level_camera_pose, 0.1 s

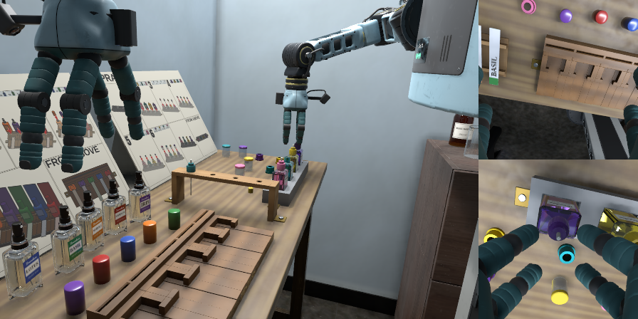R 156 199 966, 0 100 0, -11 0 -99, 28, tips 19 -22 131, 19 22 130, -19 22 131, -19 -22 131. L -146 82 351, 0 100 0, 13 0 99, 112, tips 19 66 131, 19 -66 131, -19 -66 131, -19 66 131. Base. Camera 301, 1 27 96, 100 -4 0
R539550492500600500489500401028t500500500i500500500m500500500r500500500 L464520338500600500513500599112t500500500i500500500m500500500r500500500 B500500500

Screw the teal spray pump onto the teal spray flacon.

R537543489500600500506500400029m500499500r500501500
